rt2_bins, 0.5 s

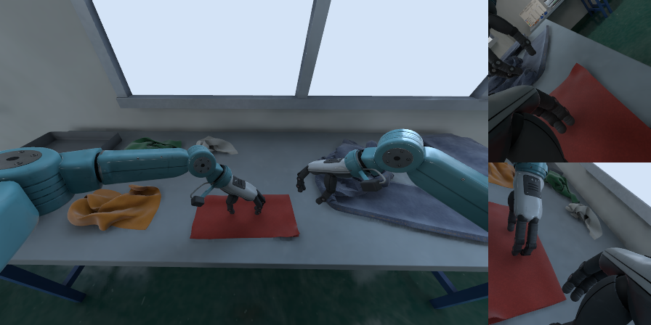R 501 -192 94, -12 13 -98, 77 64 0, 42, tips 15 19 124, 21 75 125, 4 75 125. L 493 -2 22, 0 -2 -100, -3 100 -2, 62, tips 15 -8 125, 21 -86 125, 4 -85 125. Base. Head 0 40. Camera 198 0 467, 77 0 -64, 0 -100 0

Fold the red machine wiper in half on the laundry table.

0 128 128 128 128 128 128 145 128 128 128 128 128 128 128 128 128 127 128 122 128 128 128 89 128 128 128 128 128 128 128 128 128 128 128 128 128 128
